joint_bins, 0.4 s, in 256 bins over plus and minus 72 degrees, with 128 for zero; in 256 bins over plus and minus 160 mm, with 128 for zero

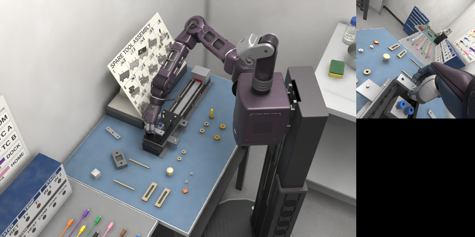R joints 96 63 -126 116 83 -23 -8, 423 -166 974, 1 2 -100, 51 86 2, 15, tips 12 26 104, 20 53 105, 5 54 105, -9 35 48, -18 35 43. Torso joints 771. Base. Camera 339 1018 2391, -1 -66 -75, -100 3 -2

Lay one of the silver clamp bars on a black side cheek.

122 129 134 127 127 127 127 2 128 128 128 128 128 128 128 128 128 128 128 128 128 128 128 129 128 128 128
